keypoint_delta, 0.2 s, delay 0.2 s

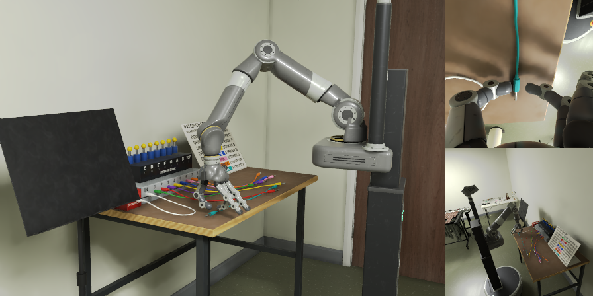R -23 523 1828, 6 100 -3, 85 -7 -53, 24, tips 0 -25 158, 30 122 160, 0 22 160, -30 125 157. Base. Camera 545, 0 16 99, 100 -1 0

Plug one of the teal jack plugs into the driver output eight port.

R500518499508499495491500506t500506500i500503497m500494500r500500500
